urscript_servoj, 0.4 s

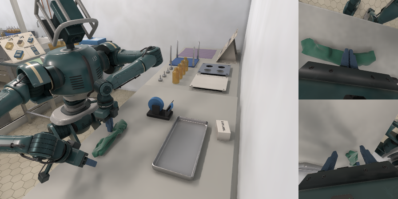R joints 68 69 -71 104 115 -80 -75, 403 -251 915, -15 55 -82, -97 -26 0, 70. L joints 99 4 -100 106 -83 79 -65, 326 -63 911, 0 0 -100, -26 96 0, 2. Torso joints 353. Base. Camera 933 -485 1440, -57 67 -48, 77 63 -5
servoj([1.1870, 1.2075, -1.2328, 1.8087, 2.0127, -1.4003, -1.3075]) # right
rq_move(93) # right
servoj([1.7356, 0.0706, -1.7450, 1.8418, -1.4540, 1.3711, -1.1282]) # left
rq_move(251) # left
set_torso([0.353])
set_base([0.000, 0.000, 0.0000])

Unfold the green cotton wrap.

servoj([1.7401, 0.0717, -1.7394, 1.8422, -1.4481, 1.3758, -1.1291]) # left
rq_move(247) # left
